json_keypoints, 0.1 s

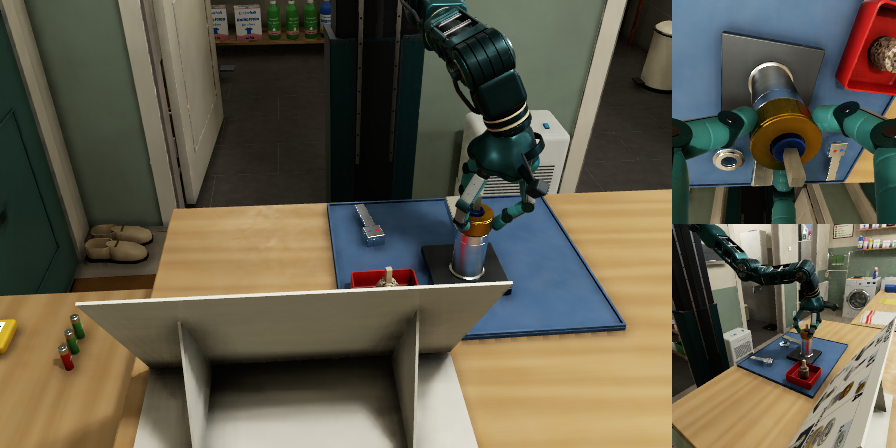R 616 1 1012, -9 -18 -98, -39 -90 20, 47, tips 0 -31 151, 28 16 151, -28 16 152. Base. Camera 1336 -332 1546, -80 13 -58, 16 99 0
{"arm": {"points": [627.6, 22.6, 1129.5, 629.6, 31.0, 1005.2, 603.3, -29.0, 1018.7], "thumb": [0.0, -30.9, 150.9], "index": [27.5, 15.9, 151.4], "middle": [-28.1, 16.2, 151.8]}, "base": [0.0, 0.0, 0.000]}

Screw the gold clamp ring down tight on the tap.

{"arm": {"points": [635.4, 14.0, 1129.9, 636.7, 15.1, 1007.1, 596.1, -16.2, 1017.6], "thumb": [0.0, -1.6, 136.8], "index": [-8.1, -4.3, 128.9], "middle": [8.9, -5.2, 127.8]}, "base": [-0.1, 0.0, 0.000]}
